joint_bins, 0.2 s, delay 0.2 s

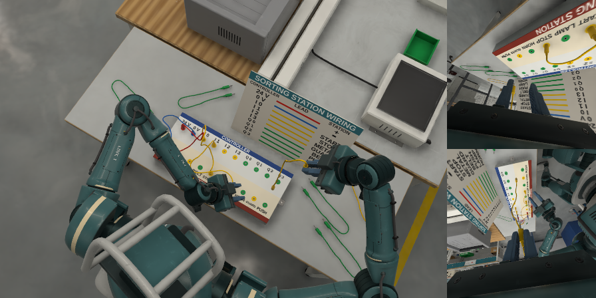R joints 107 53 -70 89 127 -100 -40, 436 -201 505, -1 55 -84, -100 -3 0, 10. L joints 96 15 -118 129 33 -59 91, 351 -57 184, 45 -46 -77, 71 70 0, 33. Torso joints 471. Base. Camera 108 -122 1511, 25 13 -96, 49 -87 1

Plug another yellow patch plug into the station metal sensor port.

128 128 128 128 128 128 128 0 125 118 128 111 129 134 126 76 128 128 128 128
